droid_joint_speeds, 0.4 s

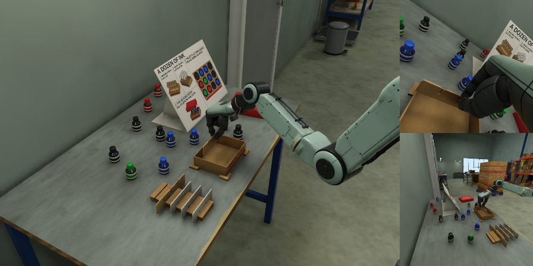R joints -18 19 88 13 -65 -18, 669 251 108, 9 6 -99, 82 56 11, 0, tips 19 48 149, 22 65 150, 8 54 76, -14 51 67. Torso joints 780. Base. Camera -359 581 842, 80 -21 -56, -26 -97 -1

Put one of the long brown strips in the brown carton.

[0.02, 0.00, -0.04, 0.02, 0.03, -0.03, 1.00, 0.000, 0.000, 0.000, 0.000, 0.000, 0.000, 0.000, 0.000, 0.000, 0.000, 0.000, 0.000, 0.000, 0.000, 0.000, 0.000]
